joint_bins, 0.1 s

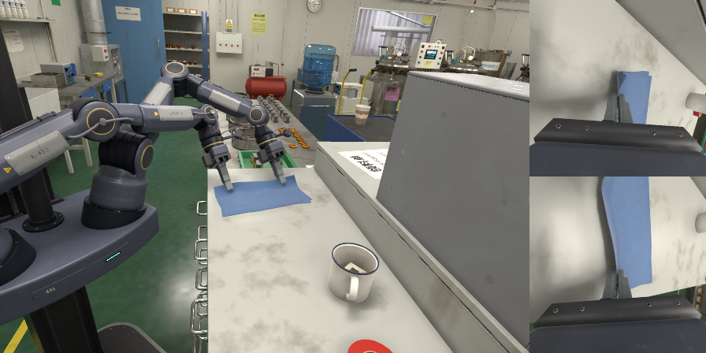R joints -85 91 -9 27 -28 86 25, 257 399 26, 56 -12 -82, 70 -45 55, 3. L joints 119 45 88 101 -41 45 -150, 354 550 25, 56 -12 -82, 70 -46 55, 2. Torso joints 576. Camera 790 -213 456, -50 75 -43, 82 57 6

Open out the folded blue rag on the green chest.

128 128 128 128 128 128 128 60 128 128 128 128 128 128 128 61 128
